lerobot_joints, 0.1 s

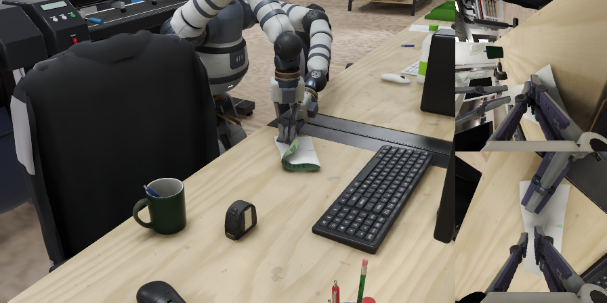R joints 146 -1 -20 86 19 -51 30, 449 -316 66, 0 0 -100, 83 56 0, 11. L joints 101 -8 58 65 19 -16 -12, 418 -265 18, 5 -89 -45, -3 45 -89, 0. Torso joints 428. Camera 982 -1301 594, -53 71 -46, 81 58 -4
{"right_j1.pos": 145.5, "right_j2.pos": -0.6, "right_j3.pos": -20.0, "right_j4.pos": 86.3, "right_j5.pos": 19.2, "right_j6.pos": -51.2, "right_j7.pos": 29.9, "right_grip.pos": 9, "left_j1.pos": 101.2, "left_j2.pos": -8.3, "left_j3.pos": 58.0, "left_j4.pos": 65.0, "left_j5.pos": 18.5, "left_j6.pos": -15.5, "left_j7.pos": -11.7, "left_grip.pos": 0, "t1.pos": 427.8}

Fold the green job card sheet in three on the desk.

{"right_j1.pos": 143.3, "right_j2.pos": 0.1, "right_j3.pos": -19.4, "right_j4.pos": 86.3, "right_j5.pos": 19.6, "right_j6.pos": -48.7, "right_j7.pos": 29.6, "right_grip.pos": 7, "left_j1.pos": 101.3, "left_j2.pos": -8.7, "left_j3.pos": 57.3, "left_j4.pos": 64.4, "left_j5.pos": 18.6, "left_j6.pos": -15.7, "left_j7.pos": -11.1, "left_grip.pos": 0, "t1.pos": 427.4}
